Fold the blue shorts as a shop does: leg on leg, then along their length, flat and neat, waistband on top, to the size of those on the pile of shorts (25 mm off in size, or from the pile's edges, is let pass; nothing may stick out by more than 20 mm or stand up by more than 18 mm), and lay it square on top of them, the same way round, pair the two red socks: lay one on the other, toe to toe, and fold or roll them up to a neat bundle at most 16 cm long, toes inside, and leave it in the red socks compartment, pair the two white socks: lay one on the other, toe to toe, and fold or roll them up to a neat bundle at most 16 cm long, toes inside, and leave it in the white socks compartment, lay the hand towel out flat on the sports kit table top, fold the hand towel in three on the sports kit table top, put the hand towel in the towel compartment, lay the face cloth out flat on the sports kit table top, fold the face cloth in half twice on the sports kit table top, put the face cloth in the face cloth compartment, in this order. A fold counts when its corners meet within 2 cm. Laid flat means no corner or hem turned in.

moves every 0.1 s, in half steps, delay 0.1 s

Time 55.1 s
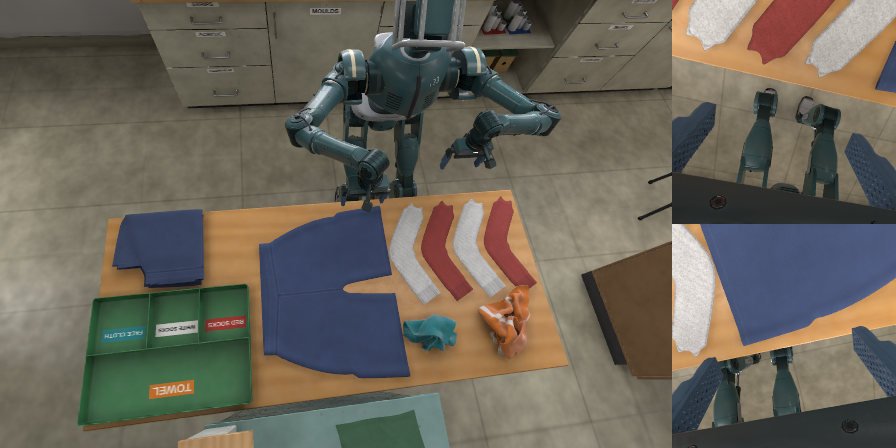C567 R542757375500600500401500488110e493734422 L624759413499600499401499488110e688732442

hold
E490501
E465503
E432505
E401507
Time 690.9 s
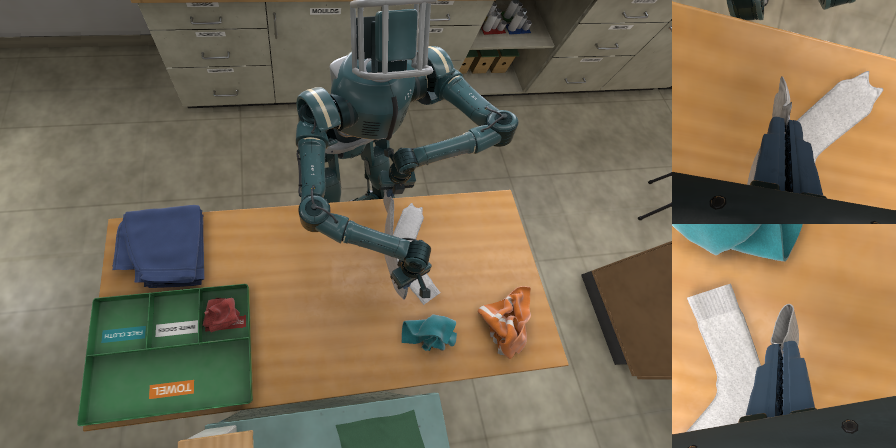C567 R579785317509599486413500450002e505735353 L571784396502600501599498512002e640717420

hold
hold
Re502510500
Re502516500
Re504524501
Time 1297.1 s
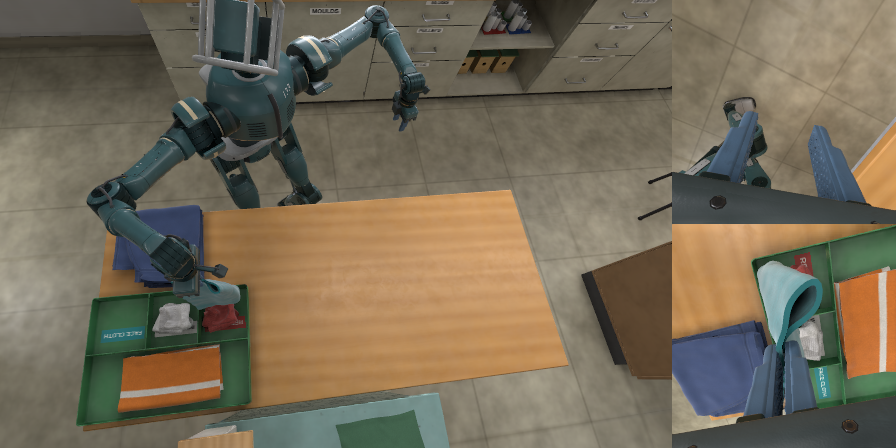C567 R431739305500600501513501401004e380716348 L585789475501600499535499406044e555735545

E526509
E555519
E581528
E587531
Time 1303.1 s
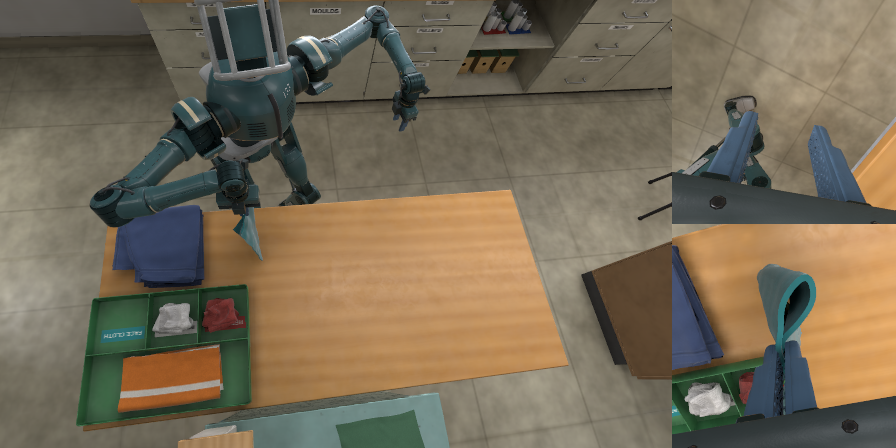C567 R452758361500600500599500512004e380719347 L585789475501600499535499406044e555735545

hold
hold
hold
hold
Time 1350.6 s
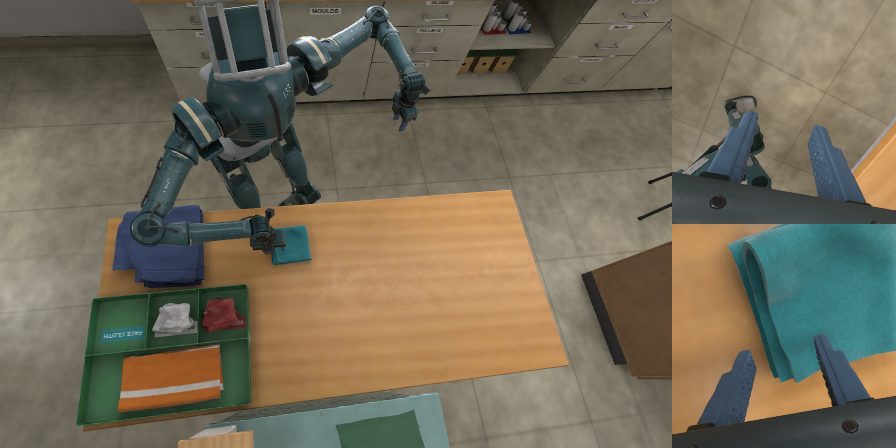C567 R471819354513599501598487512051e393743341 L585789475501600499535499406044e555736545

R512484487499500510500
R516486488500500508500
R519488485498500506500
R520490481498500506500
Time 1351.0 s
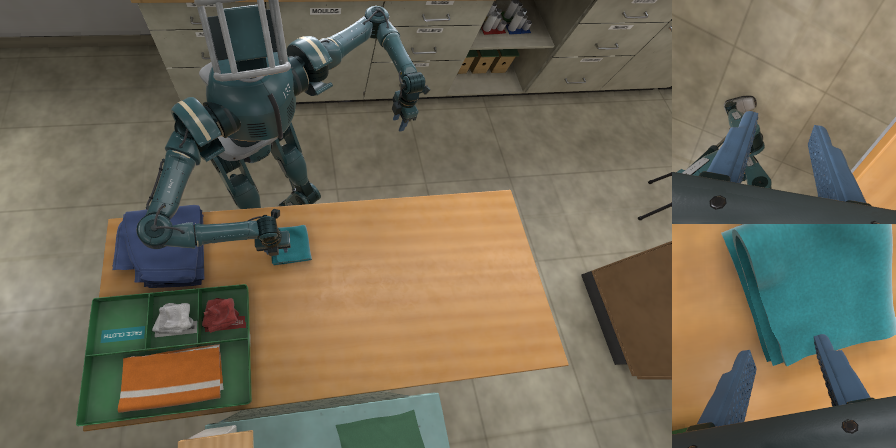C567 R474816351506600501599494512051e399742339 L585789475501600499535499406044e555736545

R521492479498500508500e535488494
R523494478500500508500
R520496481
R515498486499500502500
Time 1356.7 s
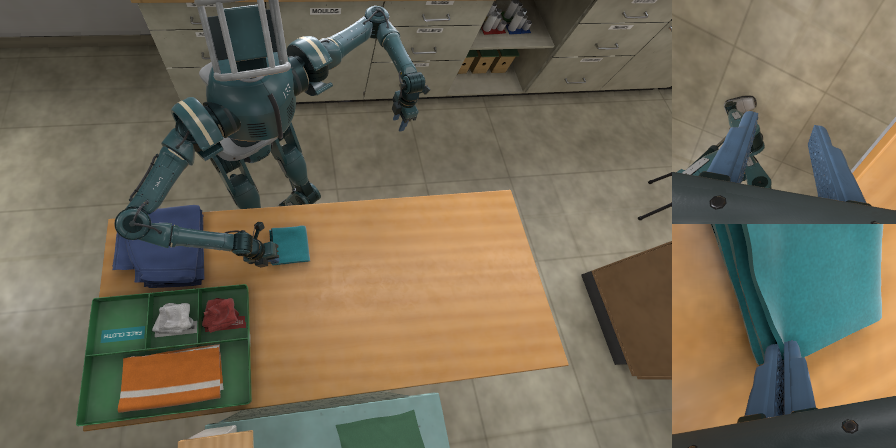C567 R472825345541591504590459511003e381745346 L585789475501600499535499406044e555736545

R500500500
hold
R500500500500500500540
R498500501501498504540
R494498500502498509540
R494494500500500513532
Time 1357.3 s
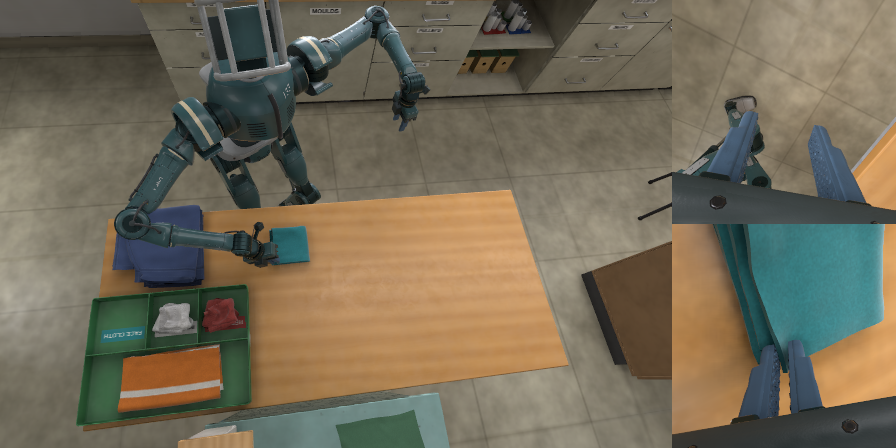C567 R472826345541591504591459511014e381746346 L585789475501600499535499406044e555736545

R491494502499500516500
R491494502497500516500
R493496502497500516500
R496496501498500514500e519492491
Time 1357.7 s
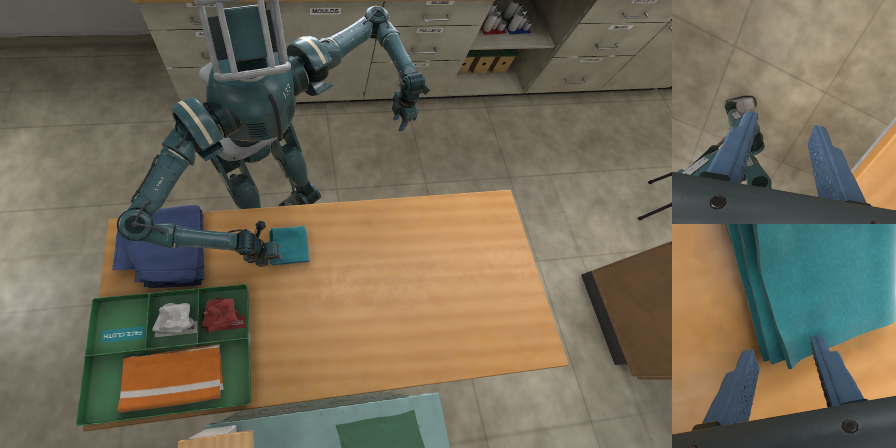C567 R470824346531595504594469512046e383745345 L585789475501600499535499406044e555736545

R496498499499500510500
R499498498
hold
hold
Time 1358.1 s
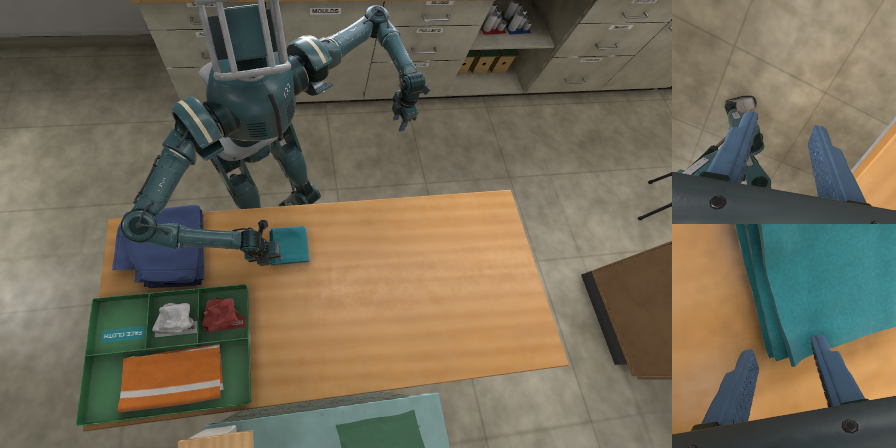C567 R469824346524597503596476512046e386744343 L585789475501600499535499406044e555735545

R502492501499500502500
R502484501499500504500
R503478505499500504500
R500478506499500504500
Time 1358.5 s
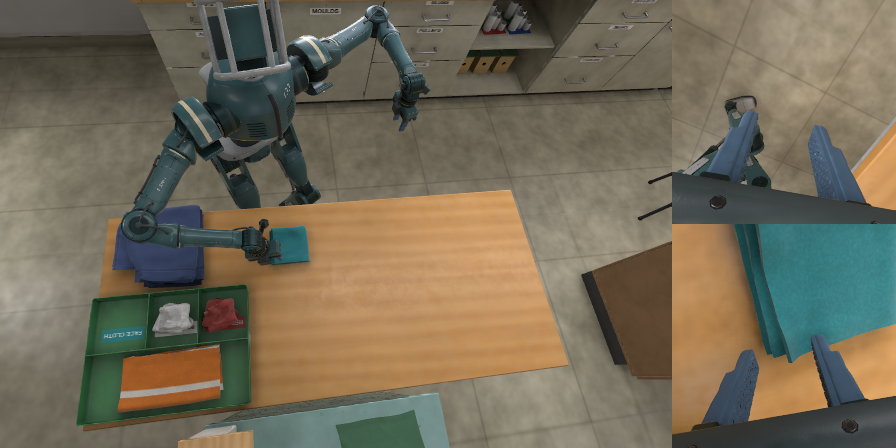C567 R470822346522597503597478512046e387743343 L585789475501600499535499406044e555735545

R499482510
R498488514500500500500
R496494522501500498500
R496496528499500496500
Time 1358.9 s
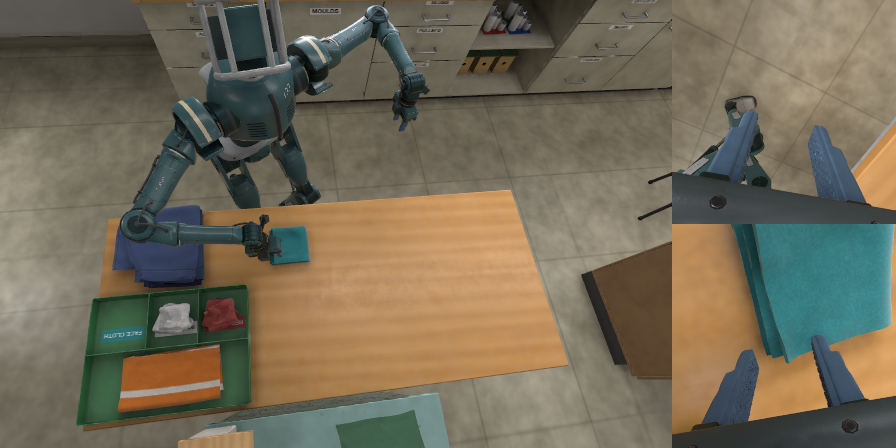C567 R469818348521598502597479512046e386742343 L585789475501600499535499406044e555735545

R498498527
R496500522501500498500
R497500512
hold
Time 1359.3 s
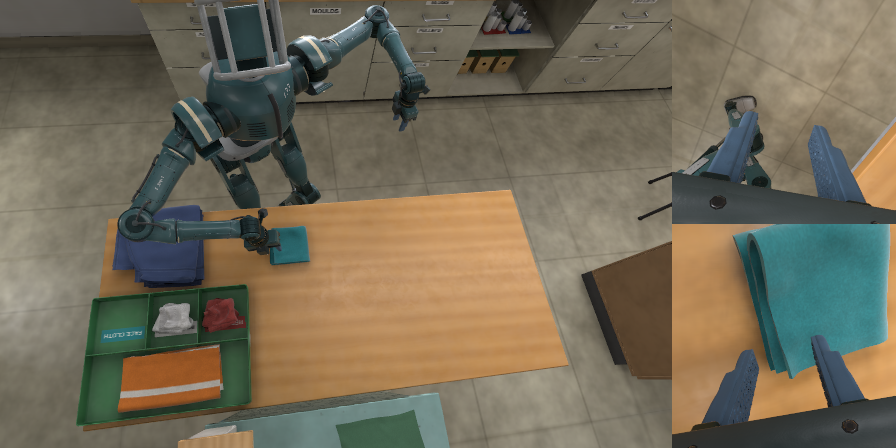C567 R469818353523597502596477512046e385743344 L585789475501600499535499406044e555735545

hold
hold
R499504502501500498497
R500506506
R500510513501500496500
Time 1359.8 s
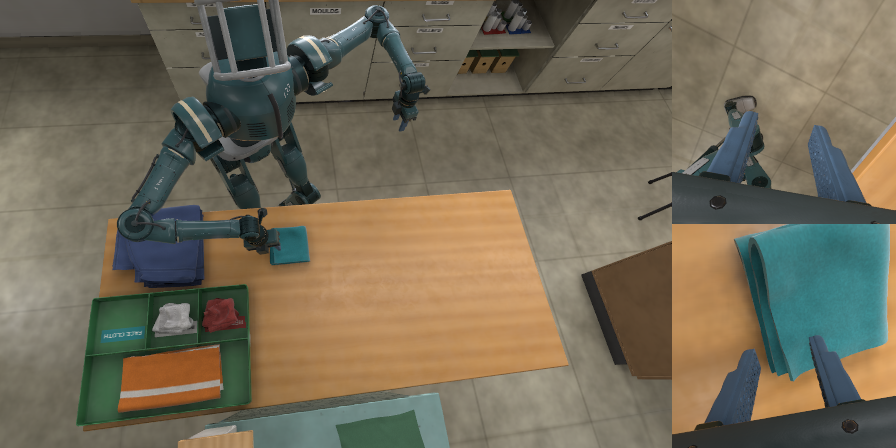C567 R469818354524597503596476512043e384743344 L585789475501600499535499406044e555735545

R502514515502500494500
R500516513
R500516508499500496500
R502516507499500496500
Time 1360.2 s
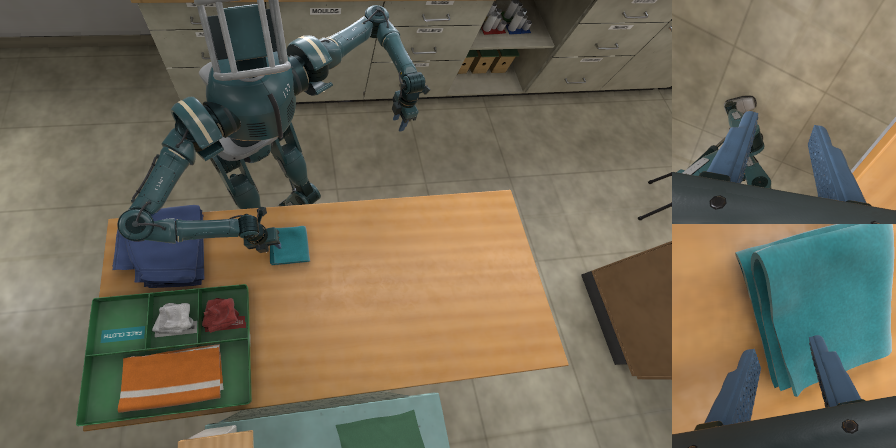C567 R469821356527596503596473512043e384744344 L585789475501600499535499406044e555735545

R502516507501500496500
R502516507
R501516502
R501516502
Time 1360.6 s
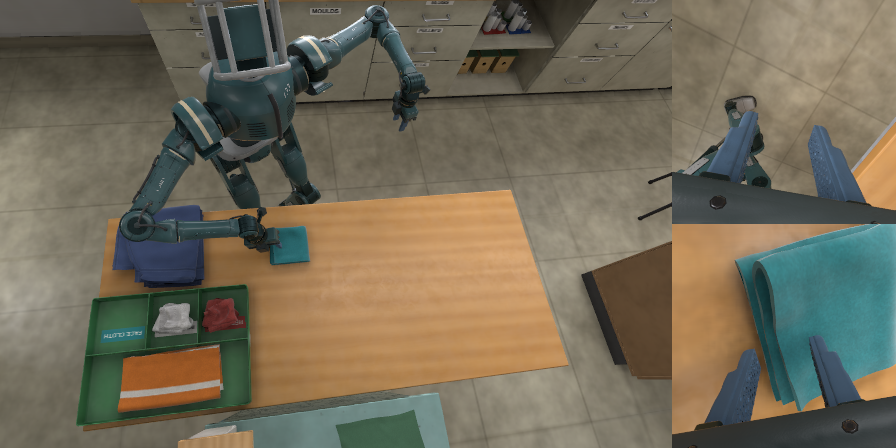C567 R469825358529596504595471512043e384746345 L585789475501600499535499406044e555735545

R499518502
R498516501
R498510499
R499506502
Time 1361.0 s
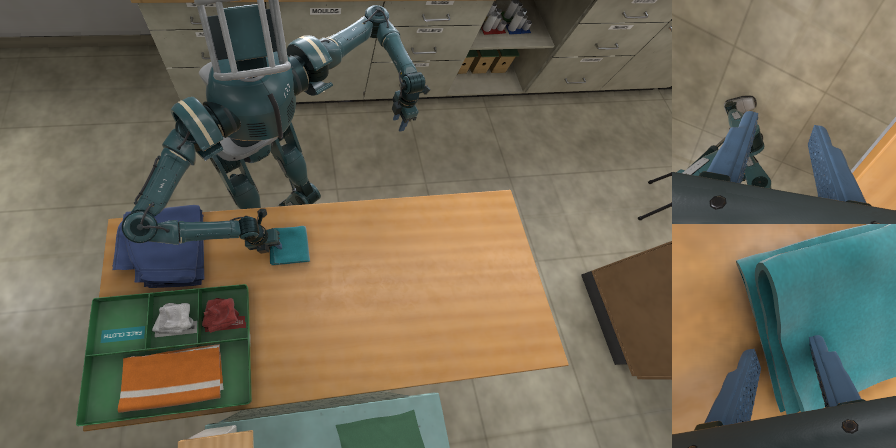C567 R469828358529596503595471512043e385747345 L585789475501600499535499406044e555735545

Re503494497
hold
hold
R500500500
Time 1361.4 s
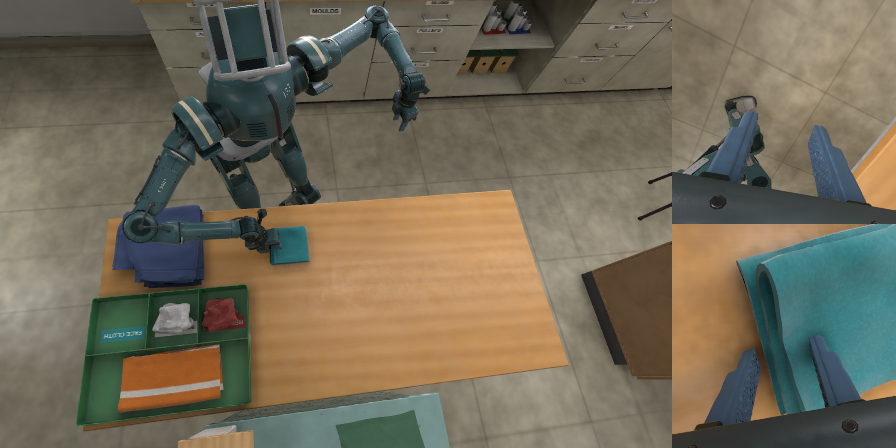C567 R469828358529596503595471512043e385746344 L585789475501600499535499406044e555736545

hold
R500502500
R500504500
hold
R502504501
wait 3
R502504499500500500495
R502506499499500502500
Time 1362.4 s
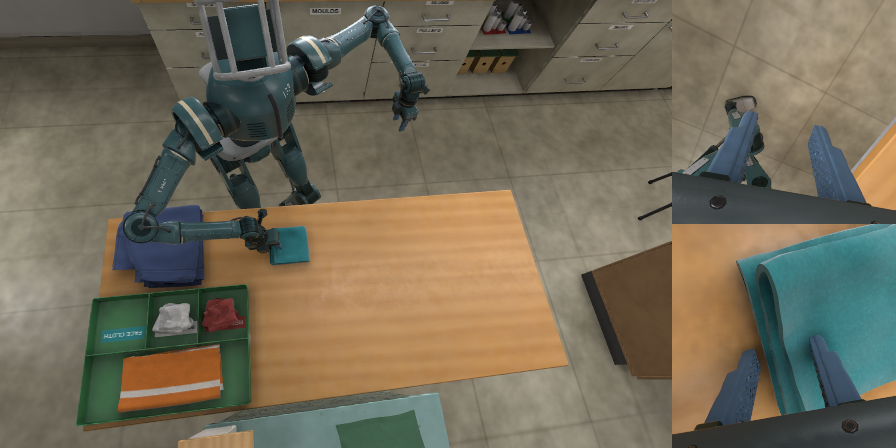C567 R469829358529596503595471512043e385747344 L585789475501600499535499406044e555736545

R502508499499500504500
R500508500498502506500
R502508501498502506500
R502510501500500506500
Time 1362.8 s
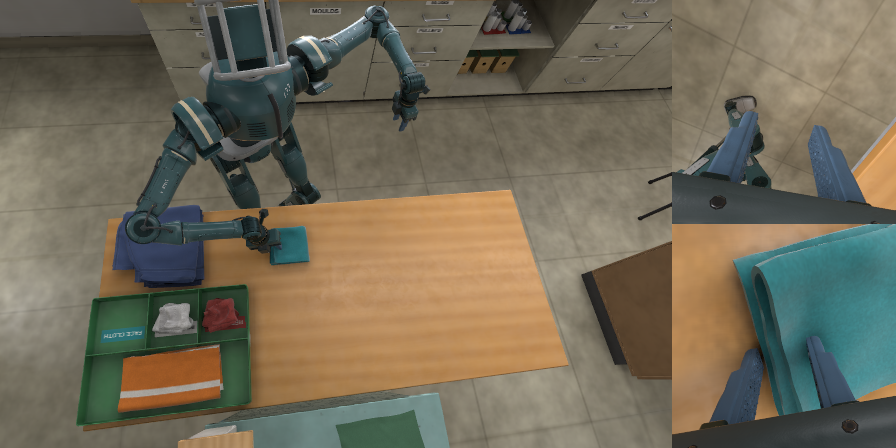C567 R469829358526597502596474512038e387747344 L585789475501600499535499406044e555736545

hold
hold
R502510501501500498490
R502510501501500496500
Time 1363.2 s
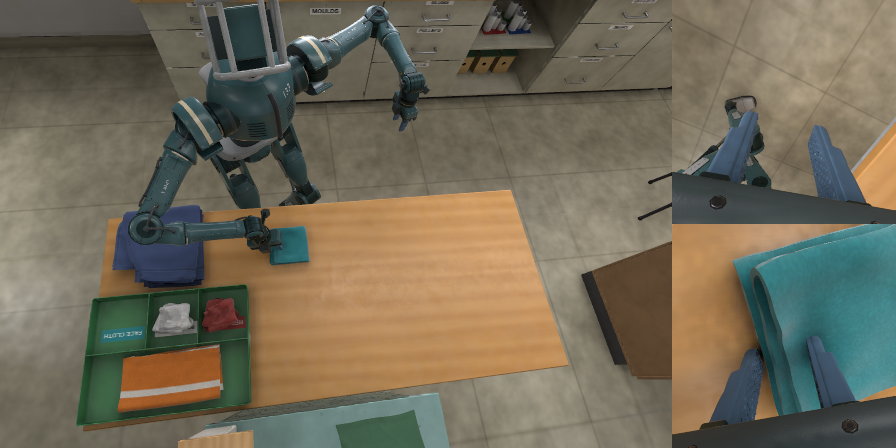C567 R469829358523597502596476512038e389747343 L585789475501600499535499406044e555736545

R504510501502500494500
R499510502501502496497
R499510502501502496500
R499512502501500496500
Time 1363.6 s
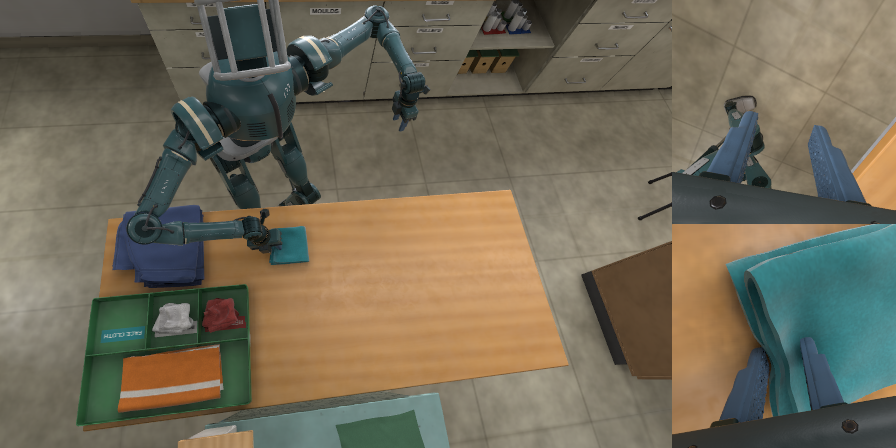C567 R470829358527596503595473512028e387747343 L585789475501600499535499406044e555736545

hold
hold
R499512502500500500490
R499512502501500498500
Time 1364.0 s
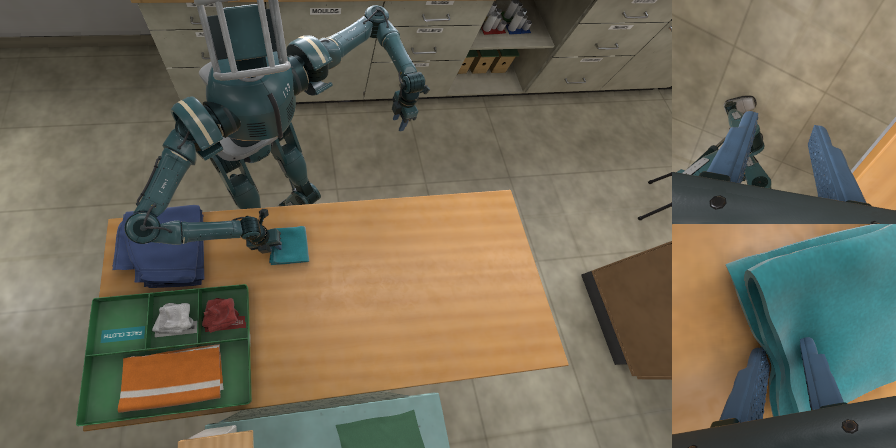C567 R470829358529596503595471512028e386747344 L585789475501600499535499406044e555736545

R499512502503500497496
R499510502503500497500
R498510501501500498500
R499510502501500498500
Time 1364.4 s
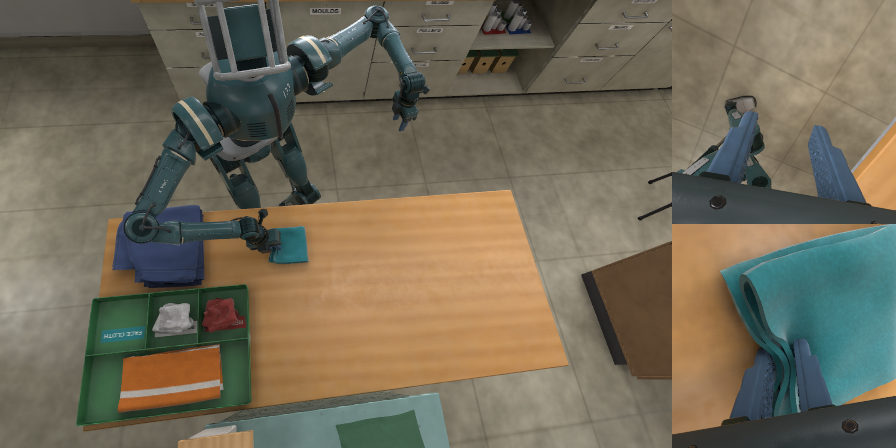C567 R471829358533594503594467512018e385747344 L585789475501600499535499406044e555736545

hold
hold
R498508501501500502491
R498508501501500502491
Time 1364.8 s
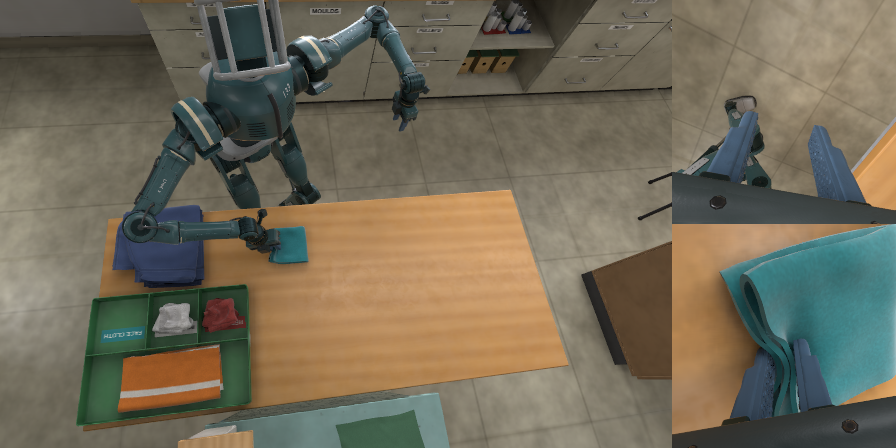C567 R471829358534594503593466511018e384748345 L585789475501600499535499406044e555736545

R498508501501500504493
R496508501501500504494
R496508501501500502495
R497508503501500502495
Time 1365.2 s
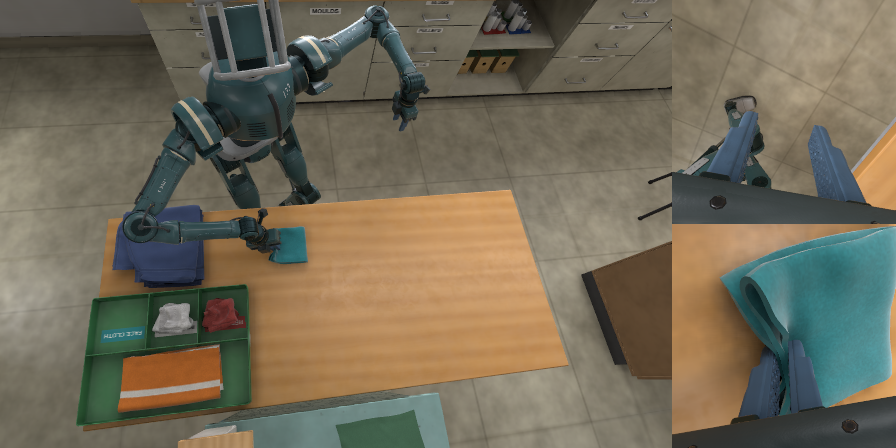C567 R471828358534594503593466512009e385747345 L585789475501600499535499406044e555736545

R497510503501500502495
hold
hold
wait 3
R498504501
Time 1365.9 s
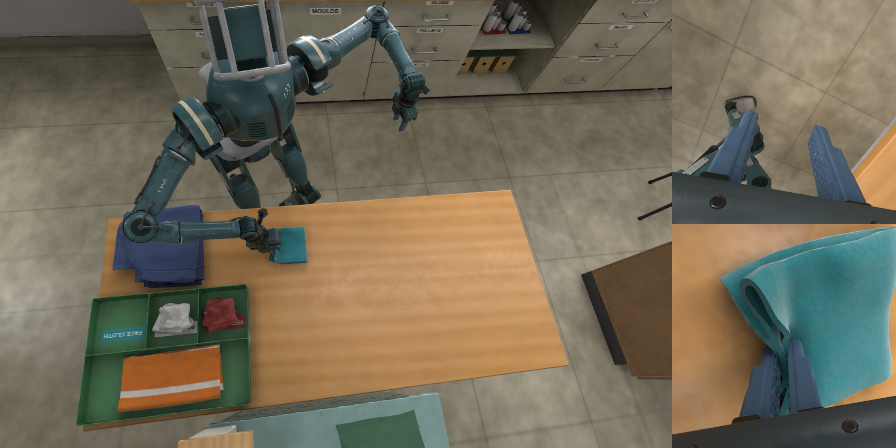C567 R471828359534594504593466511009e385747345 L585789475501600499535499406044e555736545

R499498502
R501492502
R503484503
R504480501
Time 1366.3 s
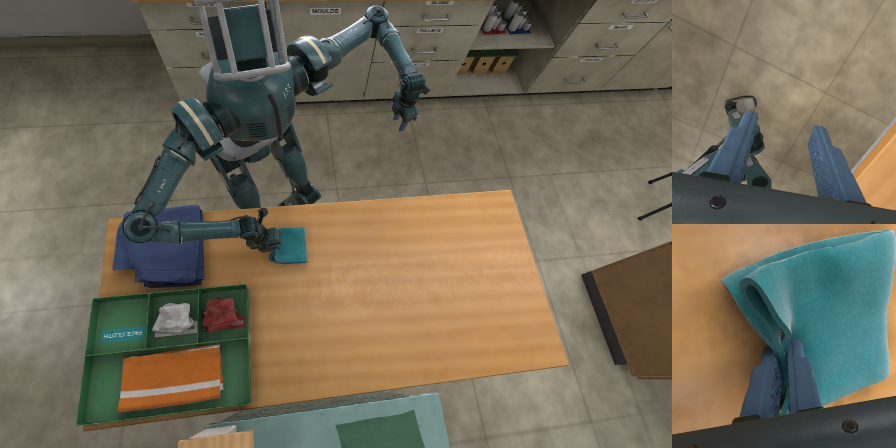C567 R471827359533594504594467511008e385747344 L585789475501600499535499406044e555736545

R504478499
R506480500
R508482500
R508486502
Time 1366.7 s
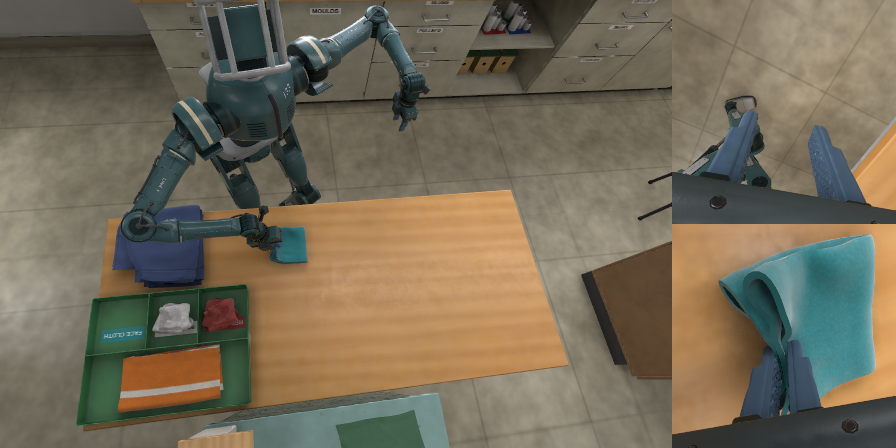C567 R472823359533594504594467511008e385746344 L585789475501600499535499406044e555736545

R506490502
hold
hold
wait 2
R502490499501500498500
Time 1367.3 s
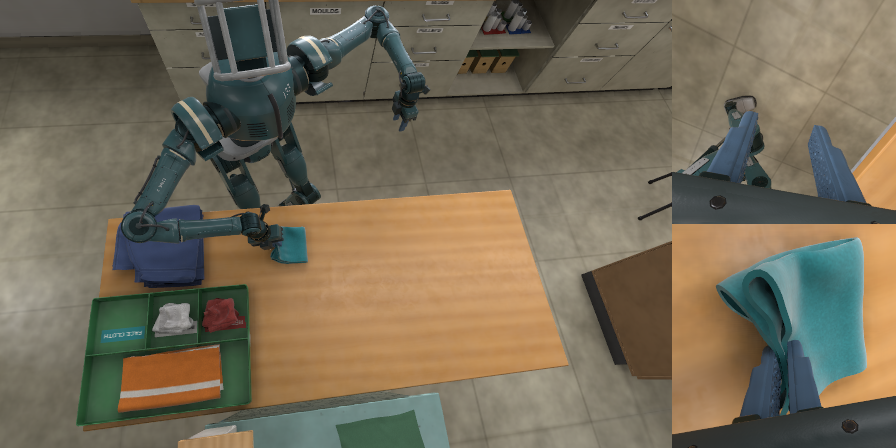C567 R473821359533594504594467511008e385745344 L585789475501600499535499406044e555736545

R507480498499500496500
R513470500500500494500
R514466502500500492500
R518464503501500490500
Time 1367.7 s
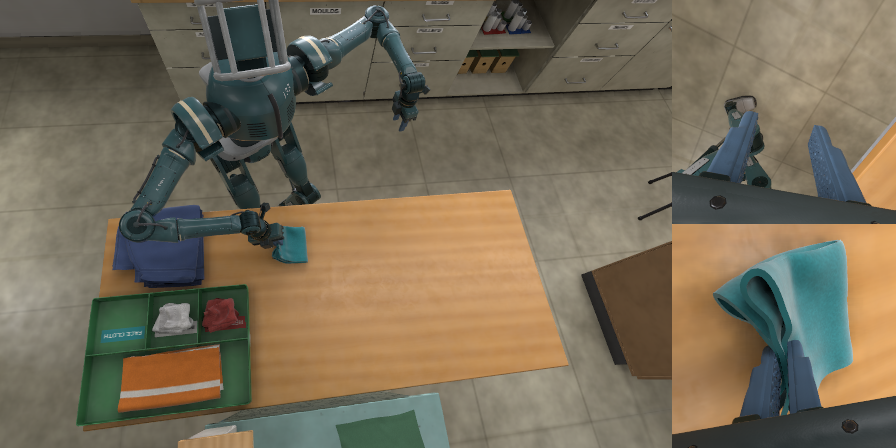C567 R475816359536593504593464511008e385744344 L585789475501600499535499406044e555736545

R520466504501500490500e502486499
R522468504500500492500
R522466504502500494500
R520468504502500494500
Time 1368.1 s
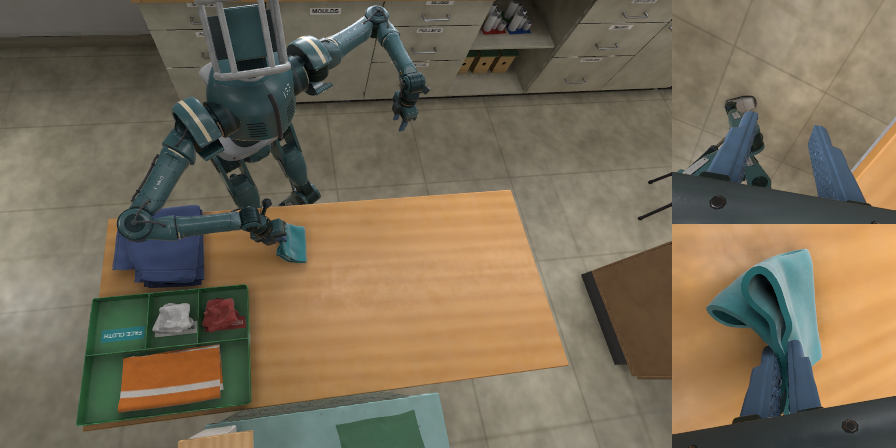C567 R479809360541591504590459511008e385742344 L585789475501600499535499406044e555735545

R516468503502500494500
R514468502500500494500
R510468501500500494500
R507466498
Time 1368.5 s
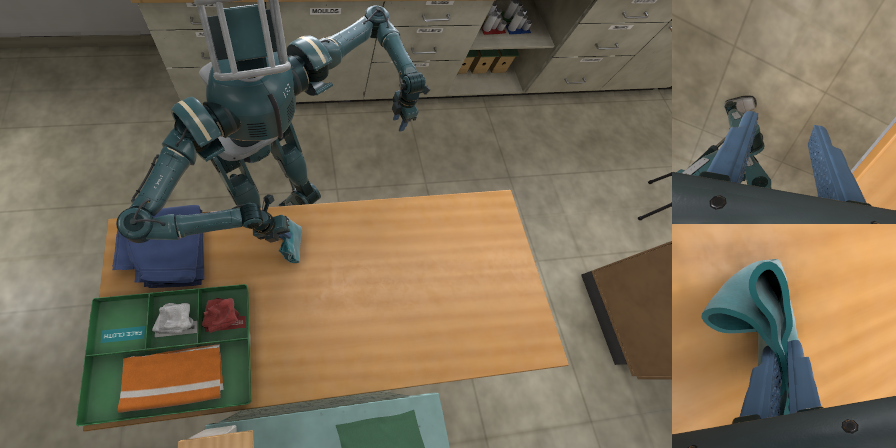C567 R483802360544590505589456511008e386740343 L585789475501600499535499406044e555736545

R505464497501500496500
R504462499
R502462501501500496500
R497460497
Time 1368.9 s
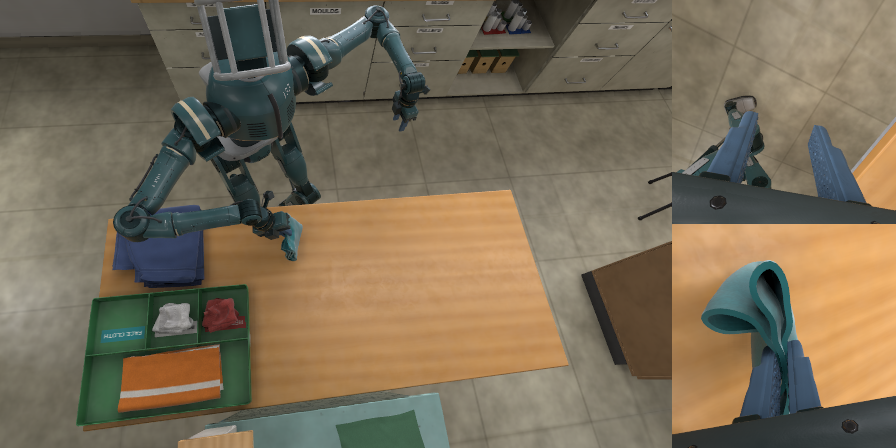C567 R484794360546589505588454511008e385738343 L585789475501600499535499406044e555736545

R492460491
R487462488
R484462485
R482464484
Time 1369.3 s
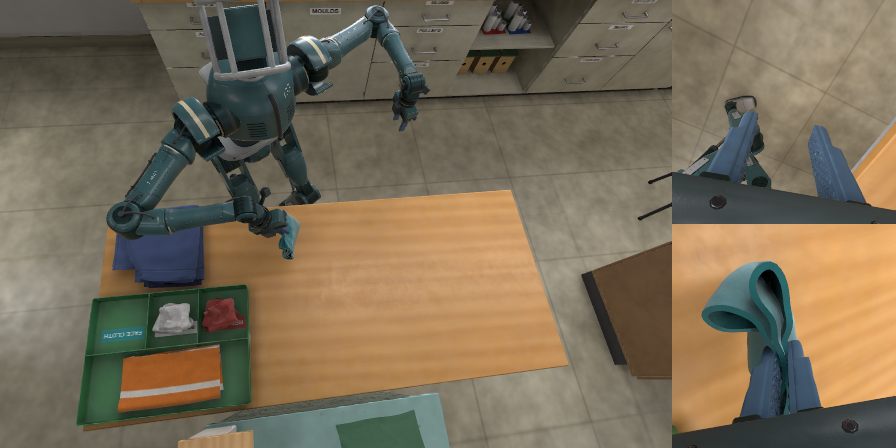C567 R481786358547588505588453511008e382736344 L585789475501600499535499406044e555736545

R480470484
R478478481
R478484481
R478488481
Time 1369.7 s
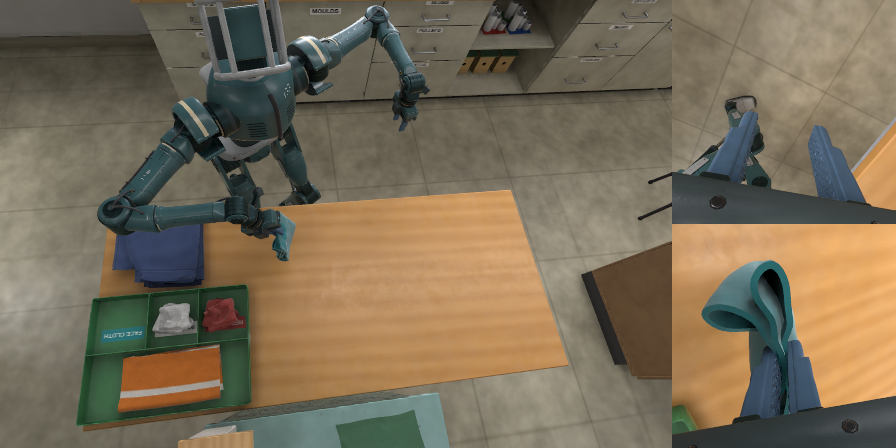C567 R477780355547588505588453511008e377734347 L585789475501600499535499406044e555736545

R477490479
R475492478
R477494479500500500500
R476496476
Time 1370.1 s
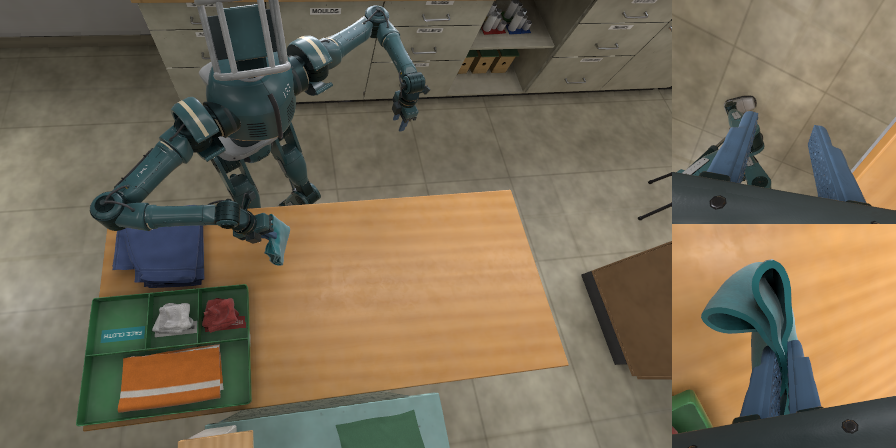C567 R472778350547588505588453511008e372734350 L585789475501600499535499406044e555736545

R472496475
R471496473
R471496473
R471498471
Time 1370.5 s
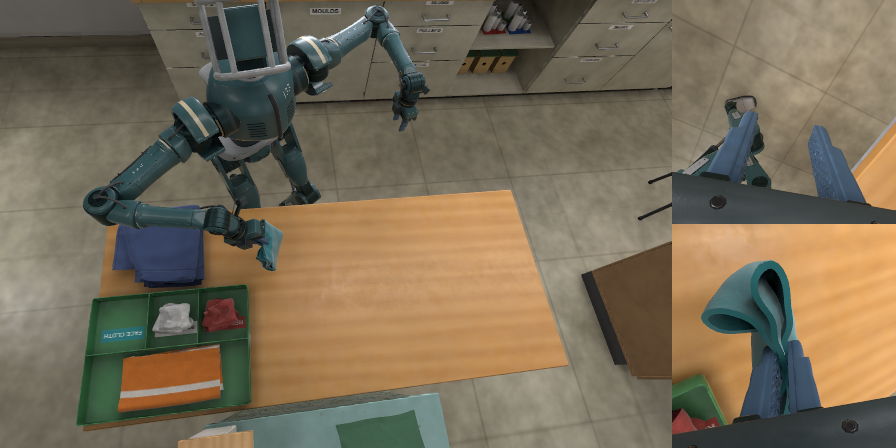C567 R466777345547588505588453511008e367734353 L585789475501600499535499406044e555736545

R474498476
R479498479
R486500485
R492502491
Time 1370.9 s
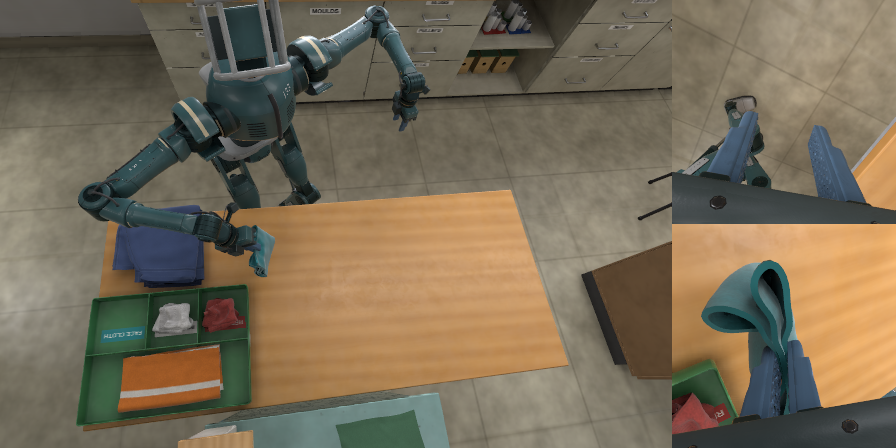C567 R461777340546588505588453511008e363734357 L585789475501600499535499406044e555736545

hold
hold
hold
hold
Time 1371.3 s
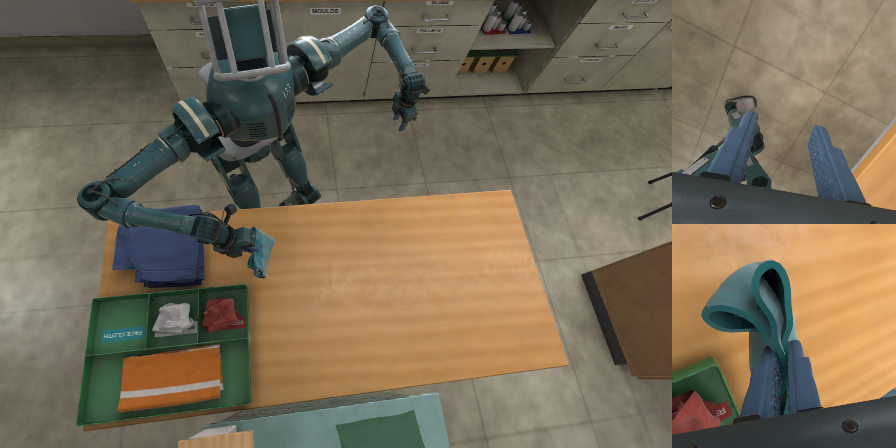C567 R460777339546588505588453511008e363734357 L585789475501600499535499406044e555736545

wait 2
B499499500
B497495500
B493490500
B490484500
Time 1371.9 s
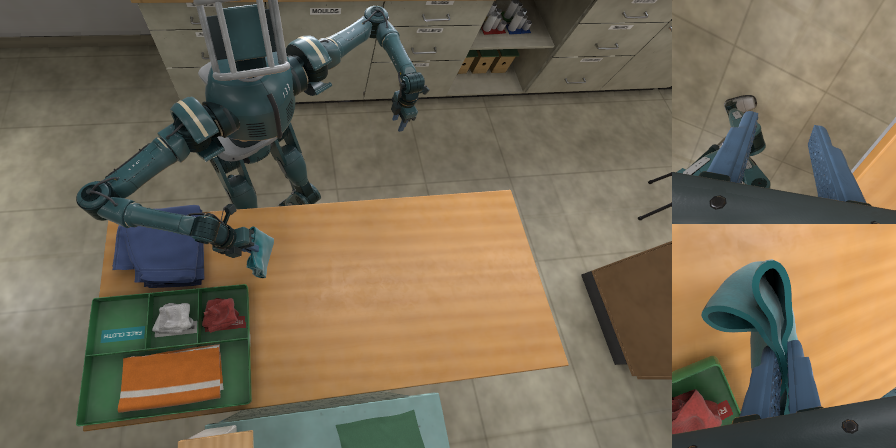C567 R459777339546589505588453511008e362734357 L583789475501600499535499406044e555736545

B487480500
B484476499
B481472499
B479469500
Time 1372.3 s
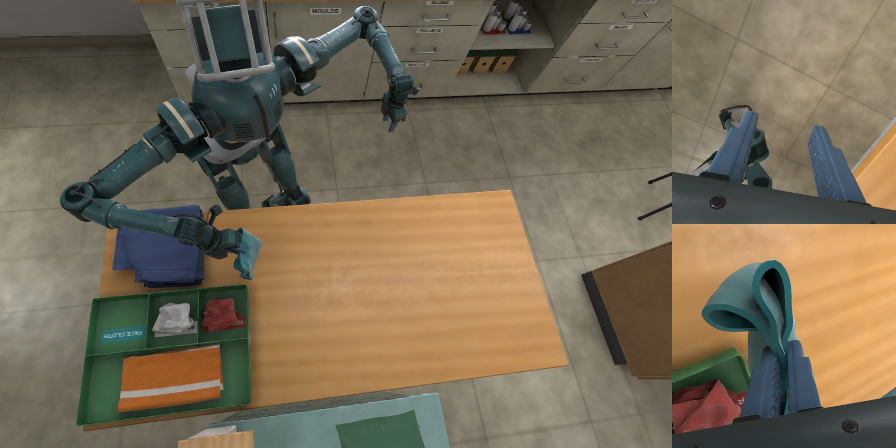C567 R448777338546588505588453511008e352734356 L573789473501600499535499406044e545736544

B478466500
B476464500
B475463499
B475462499
